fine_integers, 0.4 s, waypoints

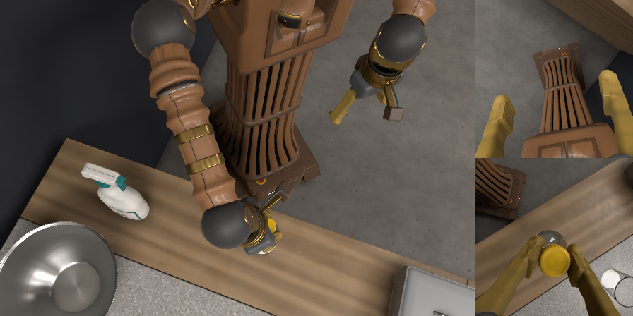R 568 -313 241, 0 41 -91, 100 -1 0, 25. L 429 -36 281, 0 0 -100, 0 -100 0, 100. Camera 681 -442 970, -34 17 -93, 42 91 1
56792,-31286,24129,-20015,-19789,-4202,2491,42913,-3620,28053,-31387,4,27,10000

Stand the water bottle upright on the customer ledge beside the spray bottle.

54185,-34978,23791,-16182,-22543,-3385,27,42895,-3635,28055,-31393,4,7,10000
